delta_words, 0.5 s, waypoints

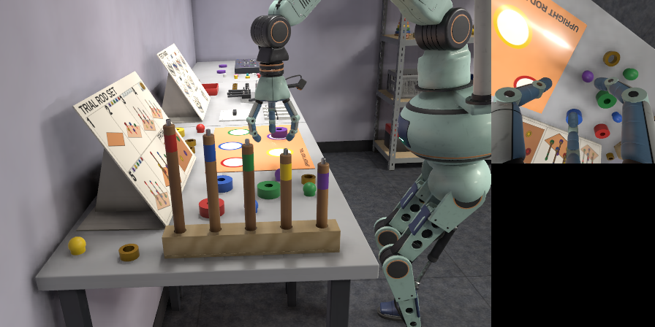R 58 322 1060, 1 100 0, -2 0 -100, 74, tips 0 -45 146, 39 23 147, -39 22 146. Base. Camera 433, -1 35 94, 100 4 0

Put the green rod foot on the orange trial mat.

R left 19 down 60 near 124 ccw 1 open 1t500500500i500500500m500500500
